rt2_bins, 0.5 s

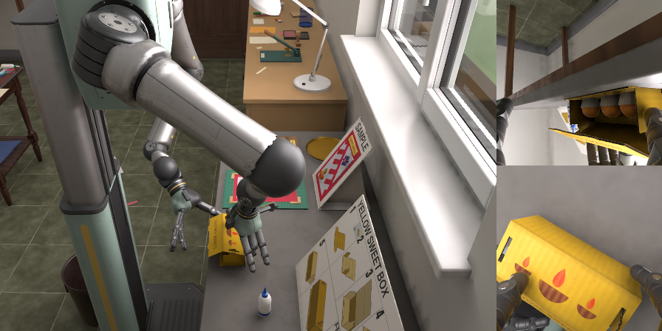R 289 -69 61, -14 29 -95, 49 -81 -32, 101, tips 0 -61 145, 23 102 129, 0 59 147, -23 102 129. L 184 -11 26, 52 -66 -54, 83 55 13, 126, tips 0 75 145, 23 -103 129, 0 -74 147, -23 -103 129. Base. Camera 294 -985 963, 2 81 -58, 100 -3 -1

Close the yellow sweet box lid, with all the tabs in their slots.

0 129 128 130 131 131 128 54 128 129 127 128 128 128 128 128 128 128 128 128 128 129 128 128 128 128 1 128 129 128 128 128 128 128 128 128 128 128 128 128 128 128
